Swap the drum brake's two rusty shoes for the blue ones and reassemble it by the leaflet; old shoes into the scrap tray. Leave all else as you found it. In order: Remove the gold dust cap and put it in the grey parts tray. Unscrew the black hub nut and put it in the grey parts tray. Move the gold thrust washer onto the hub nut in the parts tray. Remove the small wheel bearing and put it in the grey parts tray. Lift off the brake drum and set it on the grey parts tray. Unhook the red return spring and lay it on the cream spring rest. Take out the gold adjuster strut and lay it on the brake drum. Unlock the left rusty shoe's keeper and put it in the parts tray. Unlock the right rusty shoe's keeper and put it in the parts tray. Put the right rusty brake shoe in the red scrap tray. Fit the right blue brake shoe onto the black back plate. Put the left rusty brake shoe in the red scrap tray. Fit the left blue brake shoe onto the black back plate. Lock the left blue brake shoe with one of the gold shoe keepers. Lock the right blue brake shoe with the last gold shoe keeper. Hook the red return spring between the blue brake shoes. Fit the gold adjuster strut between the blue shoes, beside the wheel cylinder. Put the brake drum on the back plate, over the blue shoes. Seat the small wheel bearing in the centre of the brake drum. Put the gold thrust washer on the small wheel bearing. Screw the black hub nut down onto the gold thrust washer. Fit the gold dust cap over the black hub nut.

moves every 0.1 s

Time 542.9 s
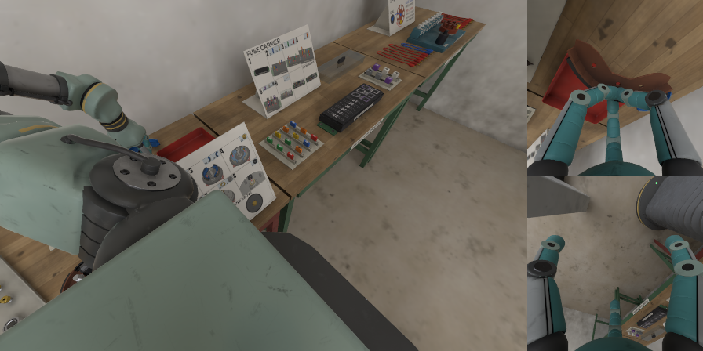C554 R629553214500600500433500575142t500418647i571541647m429541647e599498149 L403627363501599512411506456000t500507642i505502641m492491645e383522306 E548554

B543509500
B533507500
B522505500
B511502500
hold
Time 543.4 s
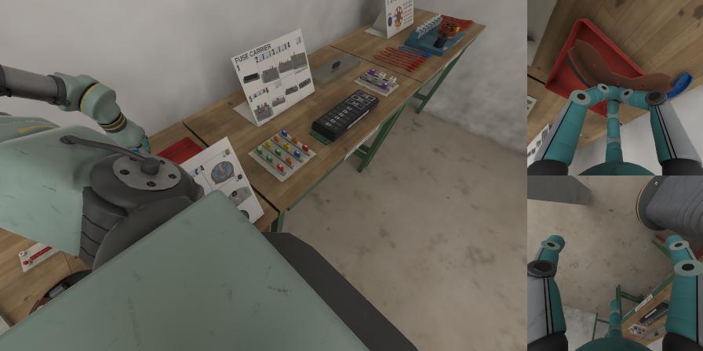C554 R628553213500600500433500575142t500418647i571541647m429541647e598499147 L402627362501599512411506456000t500507642i505502641m492491645e382522305 E548554

hold
hold
hold
hold
hold
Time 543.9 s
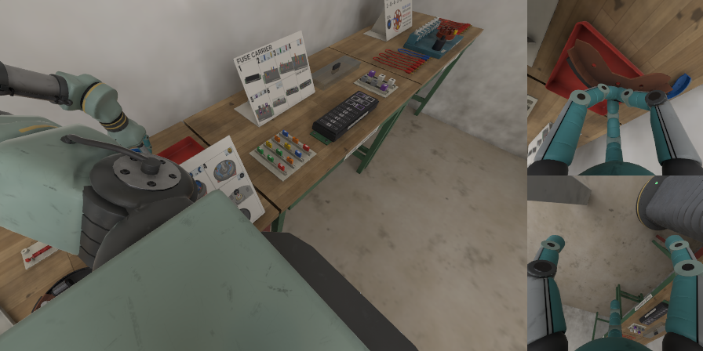C554 R629553214500600500433500575142t500418647i571541647m429541647e600498151 L403627364501599512411507456000t500507642i505502641m492491645e384522308 E548554

hold
hold
hold
hold
hold
